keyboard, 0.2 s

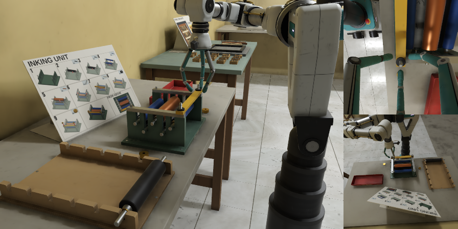R 99 315 1062, 0 100 0, -66 0 75, 43, tips 0 -28 199, 24 14 200, -25 14 200. Camera 457, 0 37 93, 100 0 0

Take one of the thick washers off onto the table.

> x9 thumb 0 3 0 index -2 -2 0 middle 4 -3 0
